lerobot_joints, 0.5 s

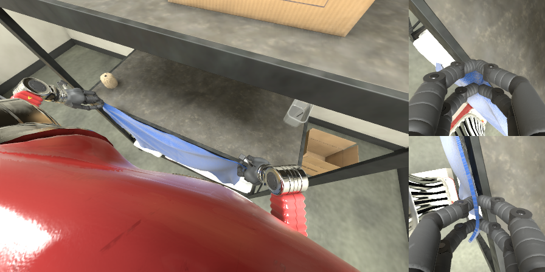R joints -17 8 -28 135 6 -93 40, 276 -61 931, 27 30 -91, 95 -20 22, 0, tips 18 -6 147, 18 8 147, -18 6 147, -18 -5 147. L joints -36 49 44 78 -95 60 -83, 287 723 942, 57 -6 -82, 64 -59 49, 0, tips 18 3 146, 18 -6 147, -18 -4 147, -18 9 144. Torso joints 611. Head 25 63. Camera 70 26 1515, 41 19 -89, 42 -91 0
{"right_j1.pos": -17.4, "right_j2.pos": 7.7, "right_j3.pos": -27.5, "right_j4.pos": 134.7, "right_j5.pos": 6.3, "right_j6.pos": -92.9, "right_j7.pos": 39.5, "right_grip.pos": 0, "right_thumb_x.pos": 17.5, "right_thumb_y.pos": -5.8, "right_thumb_z.pos": 146.9, "right_index_x.pos": 18.4, "right_index_y.pos": 7.6, "right_index_z.pos": 147.4, "right_middle_x.pos": -18.4, "right_middle_y.pos": 6.2, "right_middle_z.pos": 147.4, "right_ring_x.pos": -18.4, "right_ring_y.pos": -5.0, "right_ring_z.pos": 147.0, "left_j1.pos": -35.6, "left_j2.pos": 48.7, "left_j3.pos": 43.6, "left_j4.pos": 78.1, "left_j5.pos": -94.7, "left_j6.pos": 59.6, "left_j7.pos": -83.5, "left_grip.pos": 0, "left_thumb_x.pos": 18.3, "left_thumb_y.pos": 3.0, "left_thumb_z.pos": 146.4, "left_index_x.pos": 18.4, "left_index_y.pos": -5.8, "left_index_z.pos": 147.3, "left_middle_x.pos": -18.4, "left_middle_y.pos": -3.5, "left_middle_z.pos": 147.0, "left_ring_x.pos": -18.4, "left_ring_y.pos": 9.2, "left_ring_z.pos": 144.0, "t1.pos": 610.6, "pan.pos": 24.5, "tilt.pos": 63.0}

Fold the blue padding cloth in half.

{"right_j1.pos": -17.4, "right_j2.pos": 7.6, "right_j3.pos": -27.4, "right_j4.pos": 134.6, "right_j5.pos": 6.4, "right_j6.pos": -93.1, "right_j7.pos": 39.6, "right_grip.pos": 0, "right_thumb_x.pos": 18.0, "right_thumb_y.pos": 27.0, "right_thumb_z.pos": 123.8, "right_index_x.pos": 18.4, "right_index_y.pos": -37.8, "right_index_z.pos": 111.7, "right_middle_x.pos": -18.4, "right_middle_y.pos": -38.8, "right_middle_z.pos": 111.4, "right_ring_x.pos": -18.4, "right_ring_y.pos": 38.9, "right_ring_z.pos": 112.0, "left_j1.pos": -35.7, "left_j2.pos": 48.8, "left_j3.pos": 43.5, "left_j4.pos": 78.5, "left_j5.pos": -95.1, "left_j6.pos": 59.4, "left_j7.pos": -82.9, "left_grip.pos": 0, "left_thumb_x.pos": 18.4, "left_thumb_y.pos": -27.4, "left_thumb_z.pos": 124.6, "left_index_x.pos": 18.4, "left_index_y.pos": 38.2, "left_index_z.pos": 111.5, "left_middle_x.pos": -18.4, "left_middle_y.pos": 38.0, "left_middle_z.pos": 112.3, "left_ring_x.pos": -18.4, "left_ring_y.pos": -27.8, "left_ring_z.pos": 118.0, "t1.pos": 610.6, "pan.pos": 24.6, "tilt.pos": 63.0}
